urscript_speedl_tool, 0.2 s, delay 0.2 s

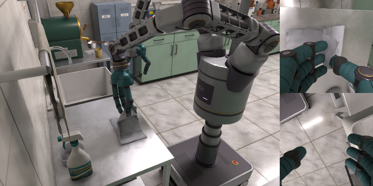R -29 680 1451, 0 100 0, -100 0 0, 106, tips 0 -68 232, 37 66 235, 0 66 234, -37 65 235. L -79 675 946, 12 96 -24, 41 -27 -87, 0, tips 0 14 231, 37 -9 234, 0 -14 235, -37 -10 234. Camera 1695, 0 52 86, 100 0 0

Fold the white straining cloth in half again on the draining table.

speedl(in_tool([-0.001, 0.001, 0.001, 0.00, 0.00, 0.00]), a=5) # right
rq_move(120) # right
set_thumb([0.000, 0.000, 0.000]) # right
set_index([0.000, 0.000, 0.000]) # right
set_middle([0.000, 0.000, 0.000]) # right
set_ring([0.000, 0.000, 0.000]) # right
speedl(in_tool([0.004, -0.095, 0.044, -0.34, 0.00, 0.00]), a=5) # left
rq_move(255) # left
set_thumb([0.000, 0.000, 0.000]) # left
set_index([0.000, 0.000, 0.000]) # left
set_middle([0.000, 0.000, 0.000]) # left
set_ring([0.000, 0.000, 0.000]) # left
